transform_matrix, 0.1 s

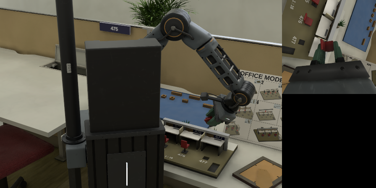R -24 -362 155, 53 36 -77, 84 -12 52, 27. Base. Camera -1267 136 812, 91 -16 -39, -17 -99 0
matrix: -0.096 0.842 0.530 -0.024 0.924 -0.122 0.361 -0.362 0.369 0.525 -0.767 0.155; gripper: 0.027
base: 0.000 0.000 0.000

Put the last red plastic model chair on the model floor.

matrix: 0.104 0.845 0.524 -0.063 0.828 -0.365 0.425 -0.364 0.551 0.389 -0.738 0.140; gripper: 0.000
